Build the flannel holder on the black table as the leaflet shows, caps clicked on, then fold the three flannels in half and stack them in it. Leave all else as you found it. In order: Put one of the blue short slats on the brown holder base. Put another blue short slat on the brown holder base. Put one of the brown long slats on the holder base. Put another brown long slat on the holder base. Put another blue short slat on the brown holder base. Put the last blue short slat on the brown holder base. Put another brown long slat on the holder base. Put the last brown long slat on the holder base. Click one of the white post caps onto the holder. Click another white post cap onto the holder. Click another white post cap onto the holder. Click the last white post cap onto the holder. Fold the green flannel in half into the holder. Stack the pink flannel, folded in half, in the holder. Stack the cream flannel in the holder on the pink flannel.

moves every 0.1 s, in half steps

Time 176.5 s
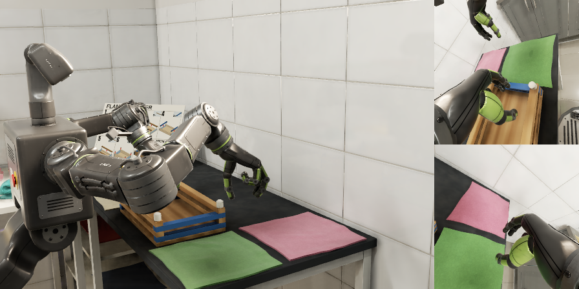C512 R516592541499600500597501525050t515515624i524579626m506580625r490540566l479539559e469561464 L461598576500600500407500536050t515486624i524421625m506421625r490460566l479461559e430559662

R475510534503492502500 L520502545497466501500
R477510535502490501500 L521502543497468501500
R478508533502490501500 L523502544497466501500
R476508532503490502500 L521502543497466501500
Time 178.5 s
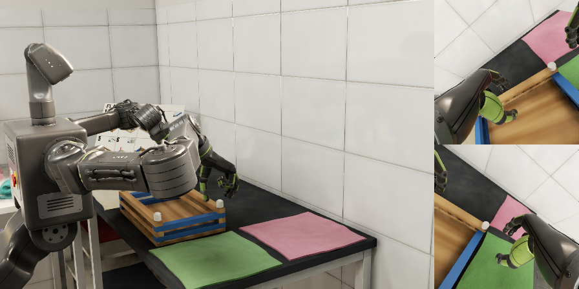C512 R500600563495600505588502547050t515515624i524579626m506580625r490540566l479539559e478558470 L477601606502600492412498453050t515486624i524421625m506421625r490460566l479461559e425560667

B485459500
B482451500
B480446500
B480446500
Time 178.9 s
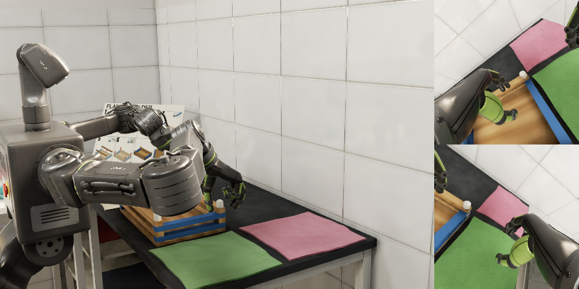C512 R504600540494600506588502547050t515515624i524579626m506580625r490540566l479539559e481558448 L481600583502600493412499453050t515486624i524421625m506421625r490460566l479461559e428560646

B481448501
B484455501
B487463500
B491474499
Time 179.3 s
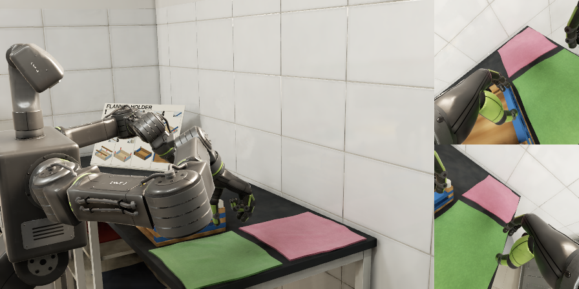C512 R507600519494600507588502547050t515515624i524579626m506580625r490540566l479539559e486558428 L484600561502600493412499453050t515486624i524421625m506421625r490460566l479461559e431560625

B495486500
hold
hold
hold
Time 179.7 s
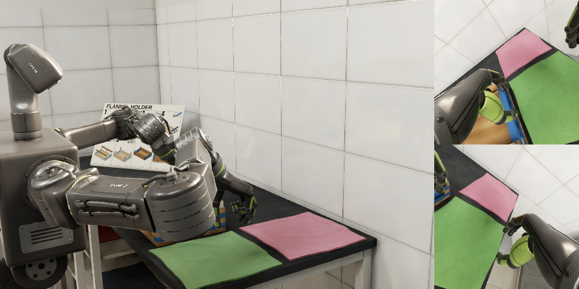C512 R508600516495600506588502547050t515515624i524579626m506580625r490540566l479539559e486558425 L484600559502600493412499453050t515486624i524421625m506421625r490460566l479461559e432560622

hold
hold
hold
hold
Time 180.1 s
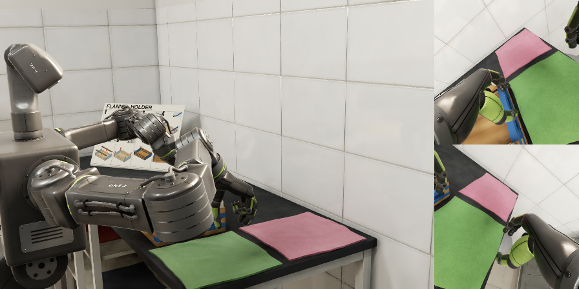C512 R508600515494600506588502547050t515515624i524579626m506580625r490540566l479539559e486558424 L485600558502600493412499453050t515486624i524421625m506421625r490460566l479461559e432560621

hold
hold
R497502501 L498504499
R498528499500496500500 L500528496500504500500
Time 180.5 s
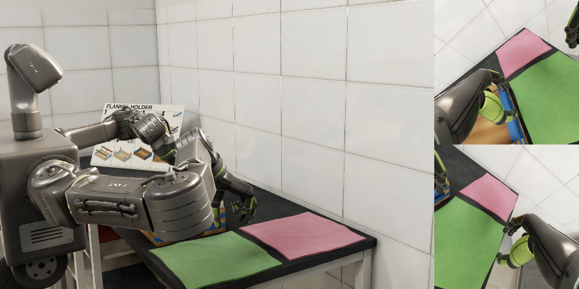C512 R508601516494600506588502547050t515515624i524579626m506580625r490540566l479539559e486558424 L485601558502600493412499453050t515486624i524421625m506421625r490460566l479461559e432560621

R499556497500494500500 L503556490500506500500
R499570497498494499500 L506572490500508500500
R499572497498492499500 L506574490500508500500
R499572497501492498500 L505572491500508500500
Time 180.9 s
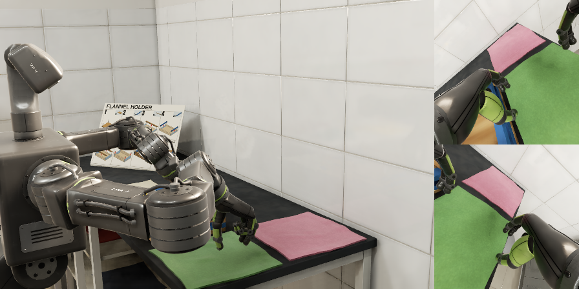C512 R508615515494600505586503552050t515514624i524579626m506580625r490540566l479539559e485563423 L486615556501600493409498458050t515486624i524420625m506421625r490460566l479461559e433569621

R498566496501494498500 L505568491500508500500e502532497
R497548498e499512497 L501548494
R498526499e502504501 L498526499
R499512502e502502501 L497514501
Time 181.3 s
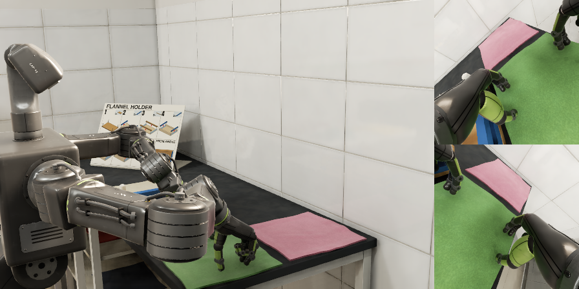C512 R508626514494600505584502554050t515514624i524579626m506580625r490540566l479539559e485566422 L487626555501600493408498462050t515486624i524420625m506421625r490460566l479461559e433574620

R497514501e500504500 L497516501
R497514501e502504501 L497516501
R497514501e501500503 L497514501
Re502502501 L497508501
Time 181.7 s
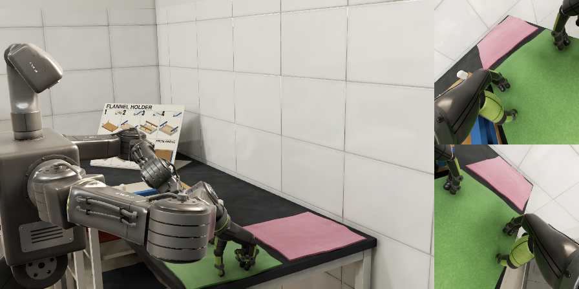C512 R508629514495600505584502554050t515514624i524579626m506579625r490540566l479539559e486567423 L487629555501600493408499461050t515486624i524421625m506421625r490460566l479461559e433576620

hold
Rm500500501
Lm500499501
Rt500506500i500495500m500496501 Lt500494500i500505500m500504501
R497506501t500505500 L497506501
